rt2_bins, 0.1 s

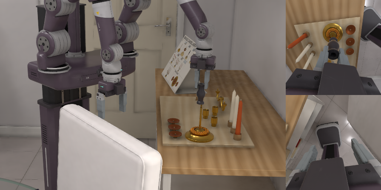R 327 -123 196, 0 0 -100, 0 -100 0, 94. L 457 250 251, 0 0 -100, -90 -44 0, 28. Base. Camera 1423 -1092 751, -66 68 -32, 71 70 2

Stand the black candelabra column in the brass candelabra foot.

0 128 128 128 128 128 128 0 127 132 127 128 128 128 206 128 128 128
